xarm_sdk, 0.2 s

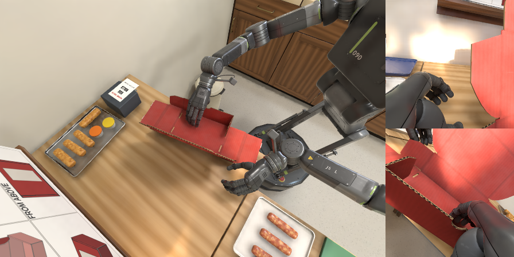R 610 -113 865, 16 16 -97, 62 75 23, 85, tips 15 -3 124, 21 96 125, 4 97 125, -12 98 121, -28 98 106. L 602 174 913, 70 -37 -62, -63 -73 -28, 46, tips 15 -16 124, 21 -77 126, 4 -77 126, -12 -78 122, -28 -80 109. Base. Camera 760 287 1539, -13 -46 -88, -96 29 -1
right.set_servo_cartesian([610.4, -112.9, 865.4, 166.8, 0.9, 139.9])
right.set_gripper_position(753)
right.move_thumb(14.6, -3.5, 124.3)
right.move_index(20.5, 96.5, 125.2)
right.move_middle(4.2, 96.8, 125.4)
right.move_ring(-12.5, 97.5, 121.4)
right.move_little(-27.9, 97.7, 105.8)
left.set_servo_cartesian([601.6, 174.0, 913.0, -155.6, -47.4, -59.2])
left.set_gripper_position(406)
left.move_thumb(15.1, -16.4, 124.2)
left.move_index(20.8, -77.4, 125.5)
left.move_middle(3.8, -77.1, 125.5)
left.move_ring(-12.2, -77.6, 121.8)
left.move_little(-28.0, -79.9, 109.4)
base.move(0.0, 0.0, 0.0)

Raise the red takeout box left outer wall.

right.set_servo_cartesian([605.2, -114.5, 849.0, 170.0, 0.2, 140.2])
right.set_gripper_position(619)
right.move_thumb(14.7, -3.4, 124.4)
right.move_index(20.5, 96.4, 125.2)
right.move_middle(4.8, 84.0, 126.1)
right.move_ring(-12.3, 96.8, 121.8)
right.move_little(-27.8, 97.1, 106.5)
left.set_servo_cartesian([602.1, 173.5, 912.2, -155.7, -47.4, -59.2])
left.set_gripper_position(411)
left.move_thumb(15.1, -16.1, 124.2)
left.move_index(20.8, -77.5, 125.6)
left.move_middle(3.9, -77.4, 125.7)
left.move_ring(-12.2, -77.8, 121.8)
left.move_little(-27.9, -80.0, 109.4)
base.move(0.1, -0.1, 0.0)
